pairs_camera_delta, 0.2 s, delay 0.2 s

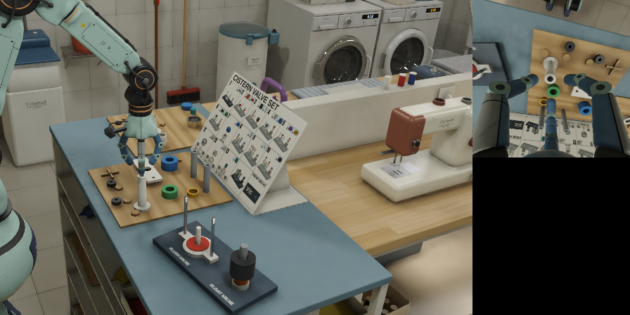R -254 15 1506, -7 87 48, -17 -48 86, 48, tips 0 -32 147, 28 16 146, -28 16 147. Base. Camera 902, 6 -87 -48

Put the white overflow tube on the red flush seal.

position x=+0 y=+8 z=+3 grip=-8 thumb thumb_x=+0 thumb_y=+5 thumb_z=-1 index index_x=-5 index_y=-3 index_z=-1 middle middle_x=+5 middle_y=-3 middle_z=-1 | base forward=+0 left=+0 turn_left=+0.0
